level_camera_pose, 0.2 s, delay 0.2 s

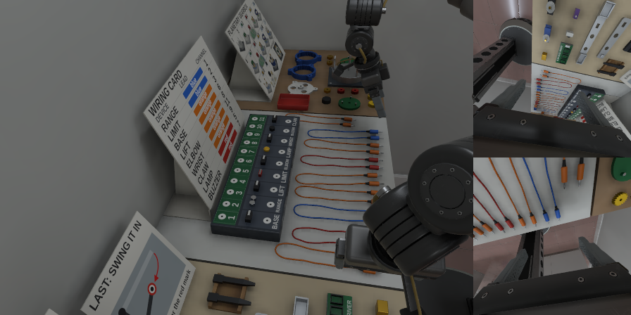R 376 611 972, 38 92 -10, 24 0 97, 100. L 173 495 339, 10 91 41, -97 0 23, 100. Base. Camera 739, -5 63 78, 100 8 0
R594653493538592490524500597100 L543624335510591541403500523100 B500500500

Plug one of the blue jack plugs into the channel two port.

R594666491539592494514500599039
